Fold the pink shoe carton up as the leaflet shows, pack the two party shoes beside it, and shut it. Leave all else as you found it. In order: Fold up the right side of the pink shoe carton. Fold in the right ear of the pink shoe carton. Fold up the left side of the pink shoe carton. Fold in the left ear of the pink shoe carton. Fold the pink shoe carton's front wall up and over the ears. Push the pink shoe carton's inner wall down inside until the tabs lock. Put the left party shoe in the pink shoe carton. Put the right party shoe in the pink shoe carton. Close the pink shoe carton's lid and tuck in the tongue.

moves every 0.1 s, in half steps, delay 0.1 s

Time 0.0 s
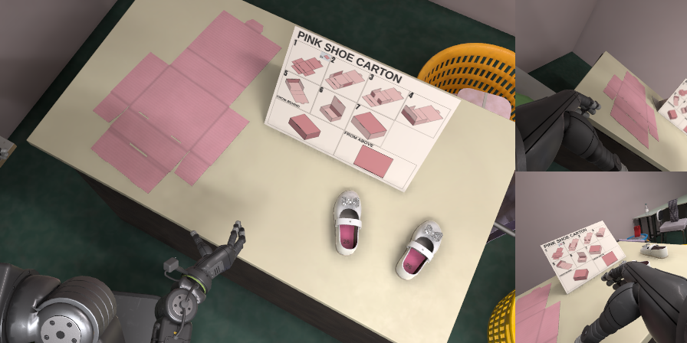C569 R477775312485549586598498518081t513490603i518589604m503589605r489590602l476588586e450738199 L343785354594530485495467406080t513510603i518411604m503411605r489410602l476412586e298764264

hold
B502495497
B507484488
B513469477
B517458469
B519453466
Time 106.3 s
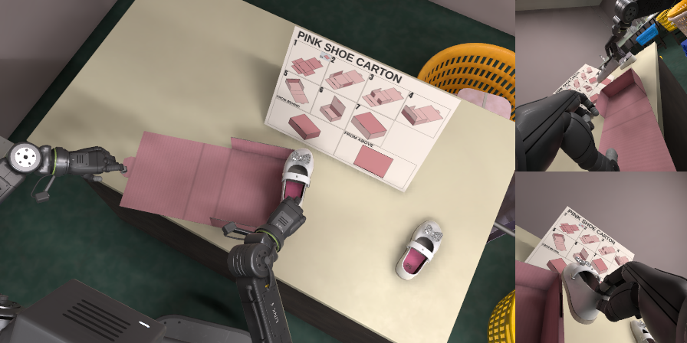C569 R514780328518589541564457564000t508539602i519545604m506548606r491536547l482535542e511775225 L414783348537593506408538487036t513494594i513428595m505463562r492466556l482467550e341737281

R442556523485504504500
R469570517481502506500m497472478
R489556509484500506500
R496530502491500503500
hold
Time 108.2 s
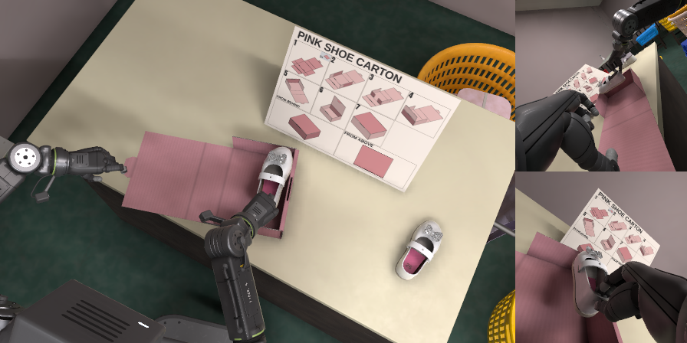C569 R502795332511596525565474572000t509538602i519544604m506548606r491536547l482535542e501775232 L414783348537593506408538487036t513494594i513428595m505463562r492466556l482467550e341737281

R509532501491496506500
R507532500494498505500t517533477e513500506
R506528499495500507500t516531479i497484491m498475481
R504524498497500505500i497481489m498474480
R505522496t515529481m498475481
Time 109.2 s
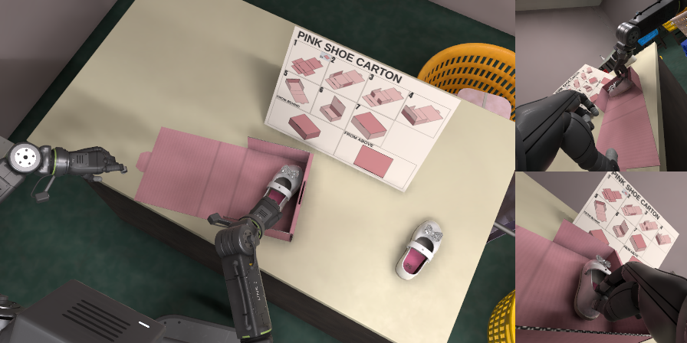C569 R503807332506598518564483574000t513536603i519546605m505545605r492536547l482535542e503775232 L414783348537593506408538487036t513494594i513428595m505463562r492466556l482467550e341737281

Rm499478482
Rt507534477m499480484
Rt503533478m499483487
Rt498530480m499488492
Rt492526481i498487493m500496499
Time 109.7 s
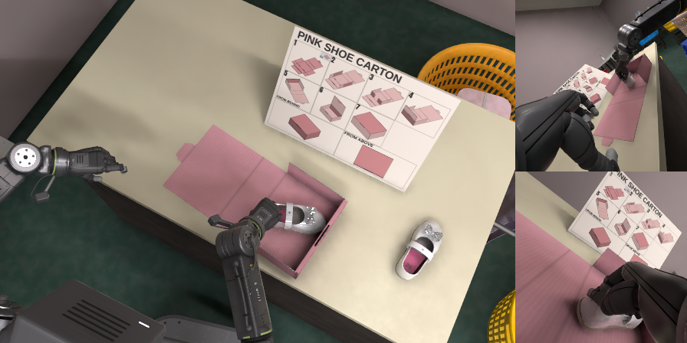C569 R503809332505598518564483575000t529551596i517537600m504530594r492536547l482535542e503775232 L414783348537593506408538487036t513494594i513428595m505463562r492466556l482467550e341737281

Rt490512492i499493497m500502504
R499498494500492500500t491506497
R498496489500478500500m500500501e538500487
R498494482501464498500t492507496i499492496m500498499e565496477
R500494476501456498500e579492470
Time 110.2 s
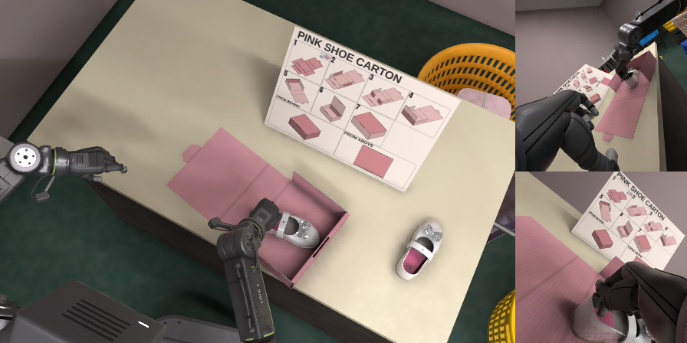C569 R503808331504598518556483581000t527560591i517535600m504528596r492536546l482535542e508775230 L414783348537593506408538487036t513494594i513428595m505463562r492466556l482467550e341737281

R502494472503454499500i499491495
R504496469502452501500t491508494
R510496465503452502500
R513498463503452502500t490505497i499493496m500501501l500500501
R516500463503452502500t490504498m500502501r500500501
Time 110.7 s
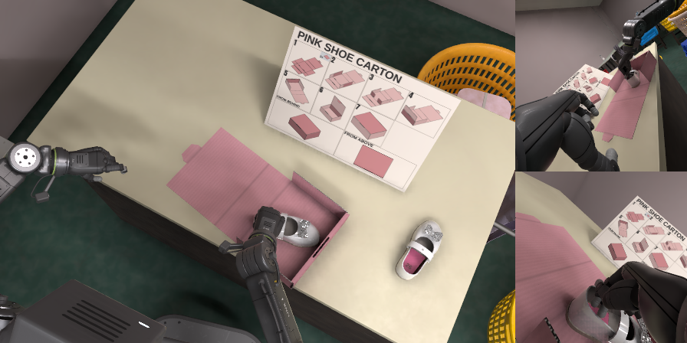C569 R503807326499598520529481594000t527560591i517535601m504527596r492536546l482535542e522773224 L414783348537593506408538487036t513494594i513428595m505463562r492466556l482467550e341737281

R519500462503452502500t490505498m500501501
R522500464502452501500t490507496i499492496m500500499
R526500462502452501500t490508494i498492495m500499499
R529500462502452501500t490507495
R532500461499452502500t489504498i499493496m500501501
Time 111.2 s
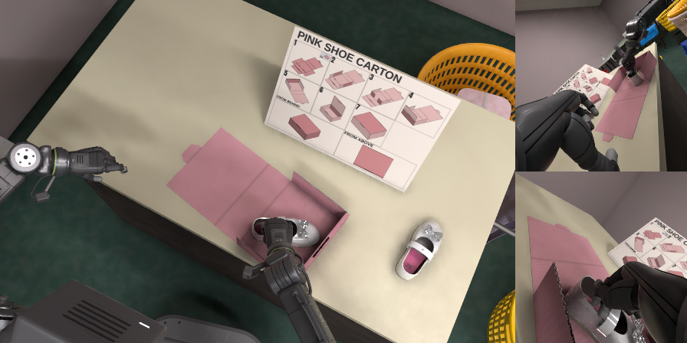C569 R507807318491598520495479598000t528560591i517535601m504528596r492536548l481535543e543764219 L414783348537593506408538487036t513494594i513428595m505463562r492466556l482467550e341737281

R527500468499462502500t489503499i499494497m500502502
R521498480t489504498m500501501
R510500490499490502500t490506497i499493496
Ri499492496m500499500
R501500498t491506496i499491495m500499499
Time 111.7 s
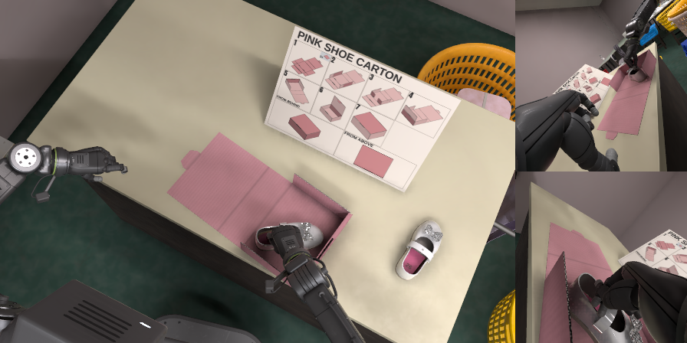C569 R511807314487598517475480595000t528559592i517536601m504529597r492536548l481535543e558752220 L414783348537593506408538487036t513494594i513428595m505463562r492466556l482467550e341737281

Rt490507495m500499499
R501498498501502498500t492507495
R497492498499510494500t489494505i501503501m501512506r500500501l500500501
R494486498497520491500t486462515i503527506m502536511r500497503l500499503
R491480499495528487500t486441513i504540505m501550508r500499504l500499504
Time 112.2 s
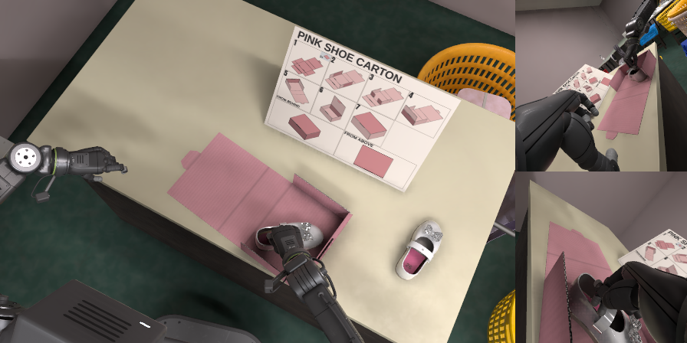C569 R511807314489598517477481595000t528558593i517537602m504535600r492536548l481535544e557753220 L414783348537593506408538487036t513494594i513428595m505463562r492466556l482467550e341737281

R490478500494532484500t487445512i504543504m500538503r500499503
R490474508487524486500t490460501i501528499m500522499r500500502
R489472516482514490500r500500502l501500501
R492478521476504496500l501500501
R495488521475500497500r500500502l500500501
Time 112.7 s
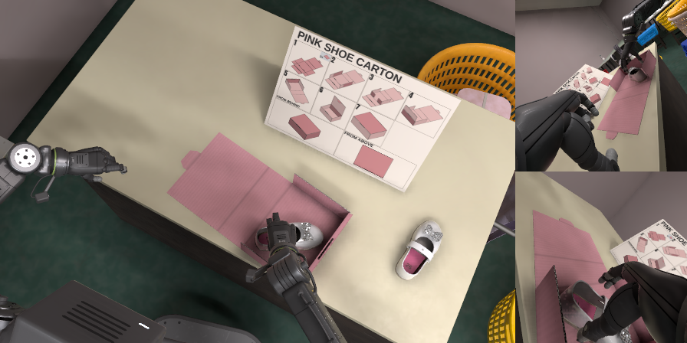C569 R509802315500600510492490599072t513497605i520582605m505582606r492534553l482534548e549760220 L414783348537593506408538487036t513494594i513428595m505463562r492466556l482467550e341737281

R499498516475500497500l500500501
R499506509480500498500r500500502l500500501
R501516503484500499500
R500524500490500500500r500500501
R501532498
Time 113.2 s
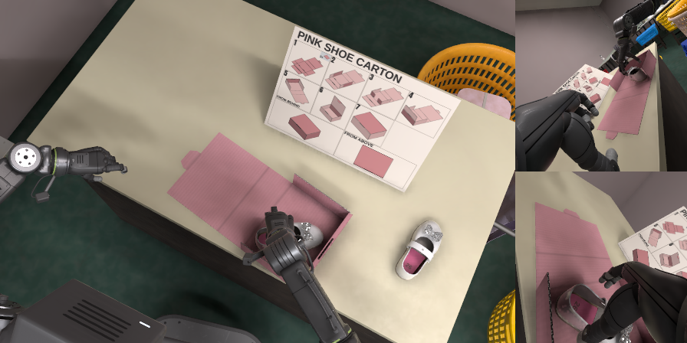C569 R509803317502600494492506600074t512496604i520582605m506582606r492534555l482534549e548761231 L414783348537593506408538487036t513494594i513428595m505463562r492466556l482467550e341737281

R501536498
R501536498
R499536497
R499524497
hold
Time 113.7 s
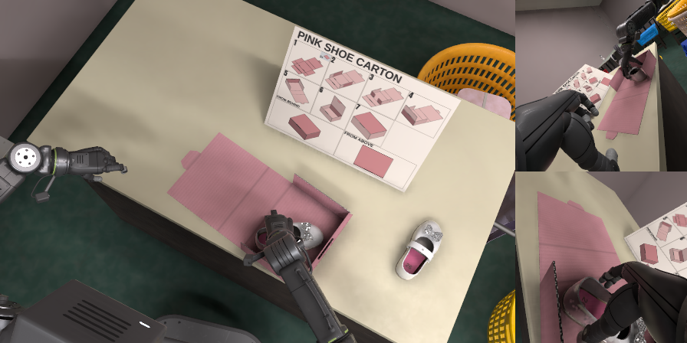C569 R509811317501600493492507599074t512496604i520582605m506582606r492534555l482534549e545763230 L414783348537593506408538487036t513494594i513428595m505463562r492466556l482467550e341737281

hold
R501500498
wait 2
R501498498t500505500i500495500m500496500l501499501
R501496498
Rt500505500i500495500m500496500
Rt500504500i500495500m500496500
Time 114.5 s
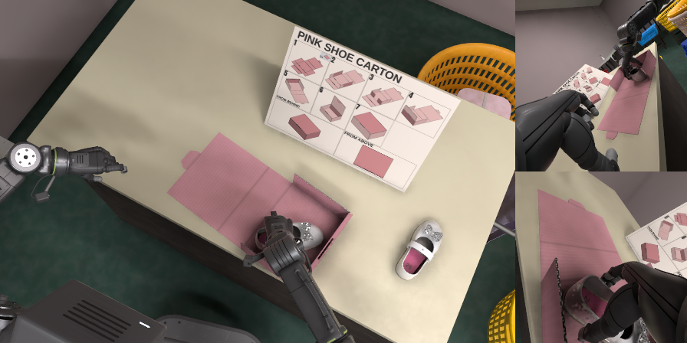C569 R509811317501600493492507599066t512500605i520578605m506579606r492534555l482533550e545763230 L414783348537593506408538487036t513494594i513428595m505463562r492466556l482467550e341737281

Rt500505500i500495500m500495500
Rt500505500i500495500m500495500
Rt500505500i500495500m500495500
Rt500504500i500495500m500495500
R499494497t500504500i500495500m500495500
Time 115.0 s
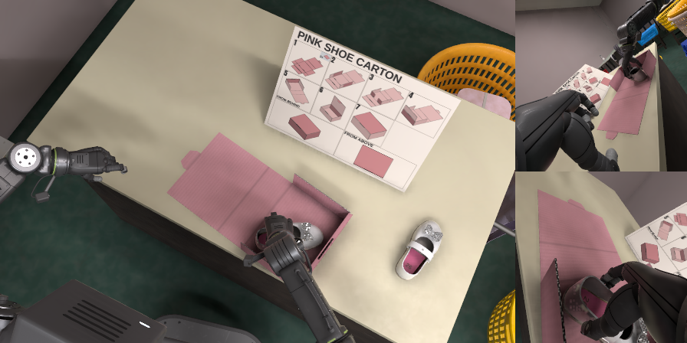C569 R509811317501600493492507599052t512507605i520570605m505572606r492534555l482533550e545763230 L414783348537593506408538487036t513494594i513428595m505463562r492466556l482467550e341737281

R502490497500496500500t500504500i500495500m500495500
R509490494500484500500t500499500i500495500m500500499
R517492490500470500500t501504500i500499500m500498499
R524496490500460500500t501513499i499496499m500495498r500500498l500500498
R528498488500454500500t501520498i499493499m500491499
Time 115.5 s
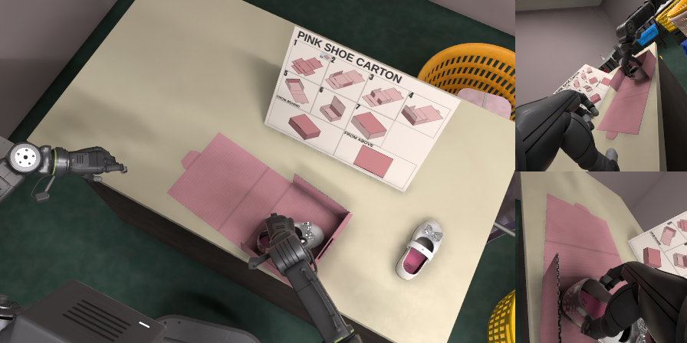C569 R510810317502600493482507598048t513507605i520567606m506569605r492534555l482533550e548761230 L414783348537593506408538487036t513494594i513428595m505463562r492466556l482467550e341737281

R530498489500454500500i499492499r500500497
R529498486500454500500t500519497i500490499m499490498l501500498
R531496487499454502500r500500498
R531498487499452502500r500500498l501500498
R531498487499452502500t499519497i499490499r500500498l500500498
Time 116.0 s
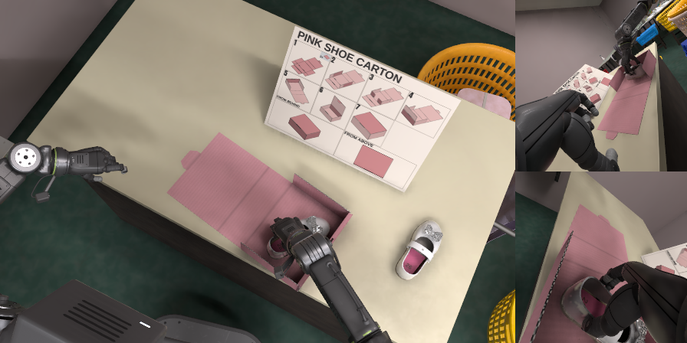C569 R516810314505600494450508586045t513509605i520567605m505568605r492534552l483533547e559752232 L414783348537593506408538487036t513494594i513428595m505463562r492466556l482467550e341737281

R532498486500454500500
R536500483500454500500r500500498l500500498
R537502482502456501500
R532504486502468501500
R522506489500480500500m500490498r500501498l500501499
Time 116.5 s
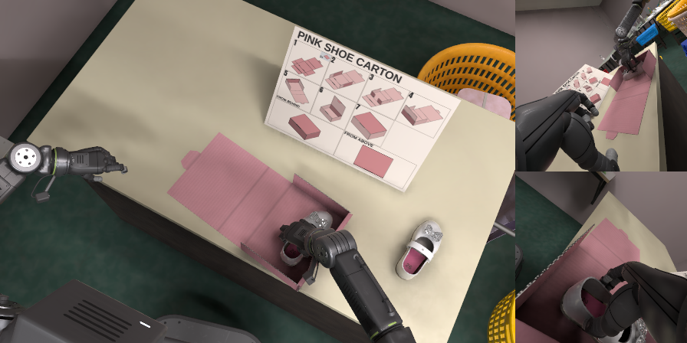C569 R524810311506600496423507564045t512509604i520567605m505568605r492534549l482533544e566743234 L414783348537593506408538487036t513494594i513428595m505463562r492466556l482467550e341737281

R513506492
hold
hold
hold
R498500499t501515498i500493499m500493499r500501500l500501500
R494500501t500505500i500498500m500497500
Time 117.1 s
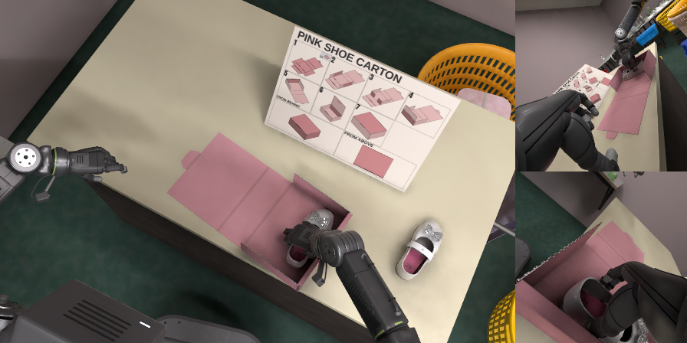C569 R525811311507600496421508560045t512509604i520567605m505568605r492535548l482534543e566743234 L414783348537593506408538487036t513494594i513428595m505463562r492466556l482467550e341737281

Rt500499500i500501500m500501500r500499500l500499500
R494496501t500499500i500502500r500499500l500499500
R496488502t500499500i500502500m500502500
R496478502t500499500i500503500m500503500
R497470501t500496500i500506500m500505500r500500501l500500501
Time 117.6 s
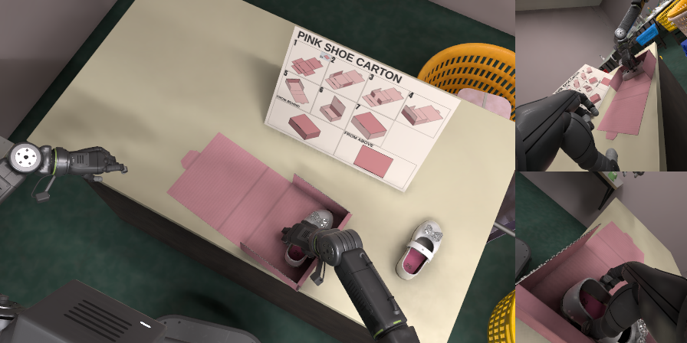C569 R525810311507600496421508560050t512506604i520568605m505570605r492534548l482534543e566743234 L414783348537593506408538487036t513494594i513428595m505463562r492466556l482467550e341737281

R498464499502500501500l500500503
R506442492508500498500t501499500r499500504
R517420483516498499500l501499504
R539416461521498495500
R558430441521498495500r500500502l500500503
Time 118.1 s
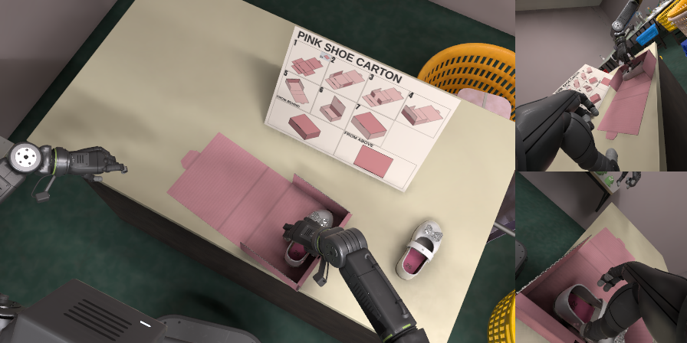C569 R527797309508600503421504561058t512504604i520574605m505574605r491534552l482533548e571734229 L414783348537593506408538487036t513494594i513428595m505463562r492466556l482467550e341737281

R580450431519500494500l500500502
R597468434518500495500r500500502
R614484452516502494500
R626496476513502495500r500500502
R633502495512504494500
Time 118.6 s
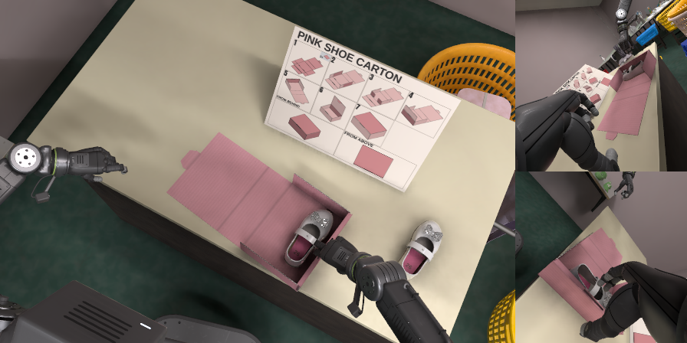C569 R545790299512598516421500561058t513504604i520574605m505574605r491534554l482533550e578713218 L414783348537593506408538487036t513494594i513428595m505463562r492466556l482467550e341737281

R635506506512504494500
R636506511512504494500
R636506511512504494500
R633510512512504494500
R626516512510504492500
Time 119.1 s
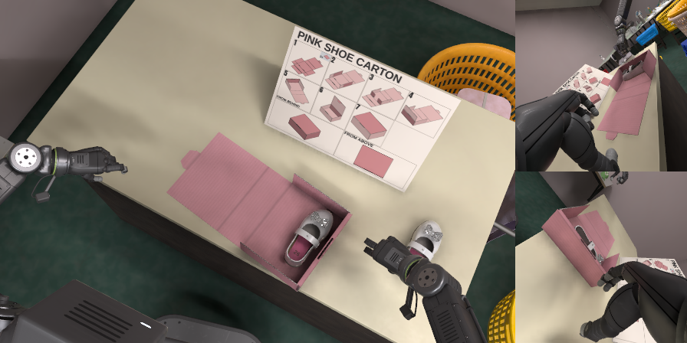C569 R577792301516596524422497563058t513504604i520574605m505574605r492534555l482533550e579709217 L414783348537593506408538487036t513494594i513428595m505463562r492466556l482467550e341737281

R611528509507504490500e491556516
R590540504504502488500e489556519
R555534502
R524520500
R506506499
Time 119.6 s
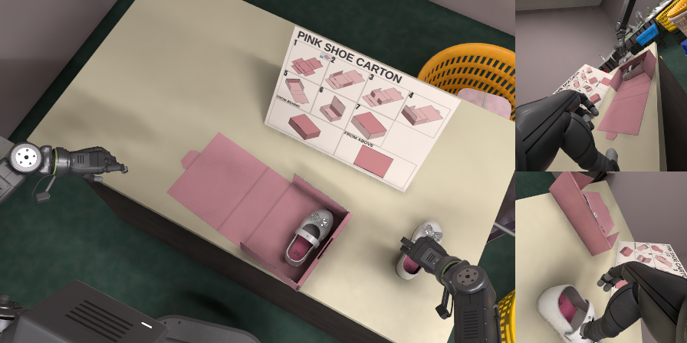C569 R594798303521594527423499564058t513504604i520574605m505574605r492534555l482533550e577720220 L414783348537593506408537487036t513494594i513428595m505463562r492466556l482467550e341737281

hold
hold
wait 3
R497496501
hold
hold
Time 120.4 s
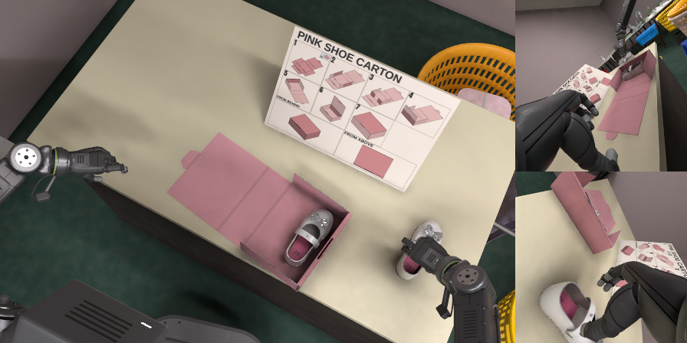C569 R594798303522594527423500564058t513504604i520574605m505574605r492534555l482533550e577720220 L414783348537593506408537487036t513494594i513428595m505463562r492466556l482467550e341737281

hold
R501506496t500497500i500503500m500503500
R503512495501498498500t500492500i500508500m500508500
R505516493501496498500t500493500
R505518493
R503530495
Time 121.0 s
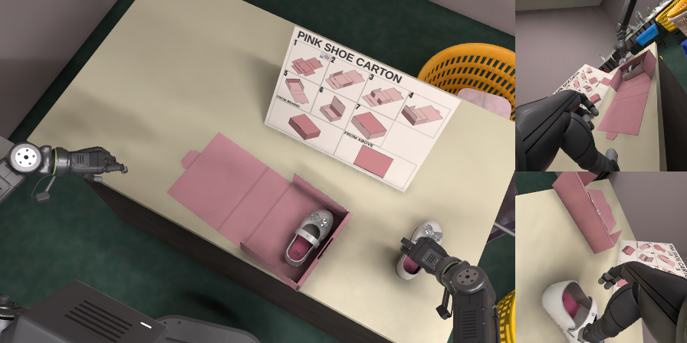C569 R595800303522594527423500563071t512498605i520581606m505581605r492534555l482533550e577721221 L414783348537593506408537487036t513494594i513428595m505463562r492466556l482467550e341737281

R502542497500498500500
R501552498
R501554498
R499540497498500499500
hold
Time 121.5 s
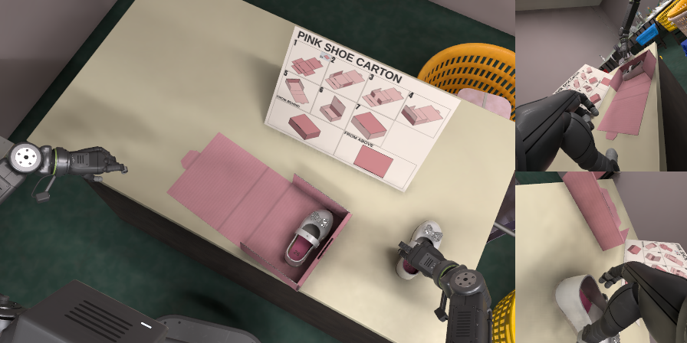C569 R596808302522594528422500562073t512496604i520582605m505582605r492534555l482533550e574729223 L414783348537593506408537487036t513494594i513428595m505463562r492466556l482467550e341737281

hold
hold
hold
Rt500505500i500496500m500495500
hold
Rt500505500i500496500m500495500
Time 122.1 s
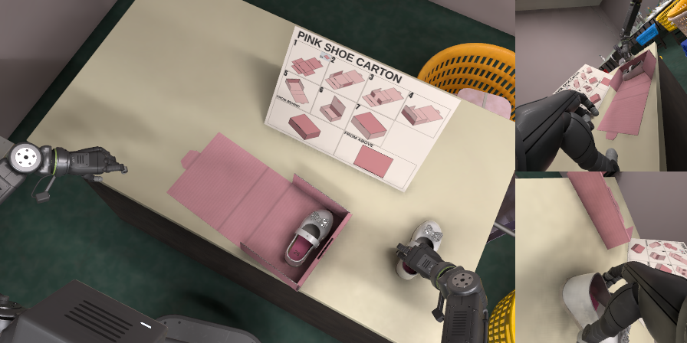C569 R596811302522594527422500562071t513498605i520581606m505581605r492534555l482533550e573731224 L414783348537593506408537487036t513494594i513428595m505463562r492466556l482467550e341737281

Rt500505500i500496500m500495500
Rt500505500i500496500m500495500
Rt500505500i500496500m500495500
Rt500504500i500496500m500495500
Rt500504500i500496500m500500501
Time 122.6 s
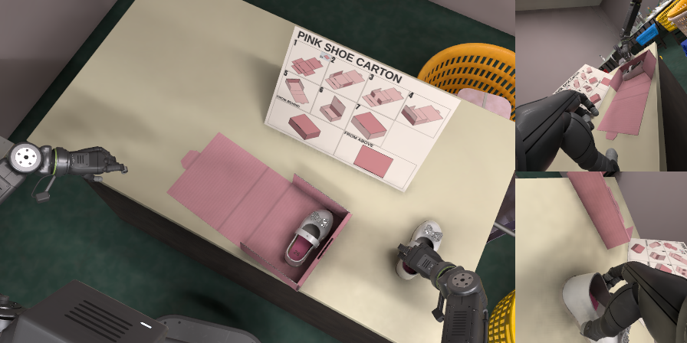C569 R596811302522594527422500562055t513506605i520574605m505573605r492534555l482533550e573731224 L414783348537593506408537487036t513494594i513428595m505463562r492466556l482467550e341737281

Rt500504500i500496500m500501500
Rt500504500i500496500
Rt500504500i500501500
Rt500503500i500499500m500498500
Rt501511499i499494500m500494500r500500499l500500499
Rt501519497i499489499m500490498r500500497l501500498
Rt501522496i499487499m500489498
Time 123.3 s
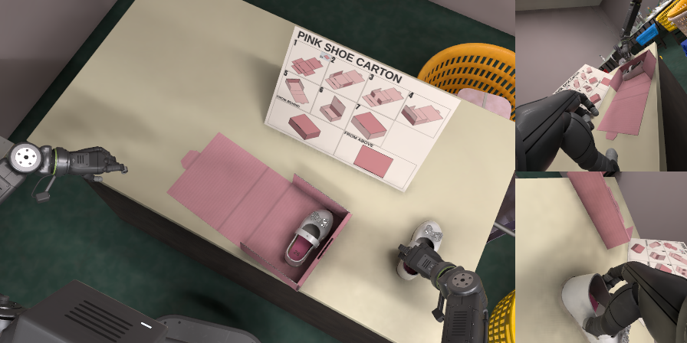C569 R596811302522594527422500562047t513511605i520571606m505572605r492534555l482533549e573731224 L414783348537593506408537487036t513494594i513428595m505463562r492466556l482467550e341737281

Rt501523495i499486498m500488497l501501498
Rm499489498r500500498l501500498
Rr500500498l500500498
R498492499t502523495r500500498l500500498
R498484499
R496462499m500489498r500500498l500500498
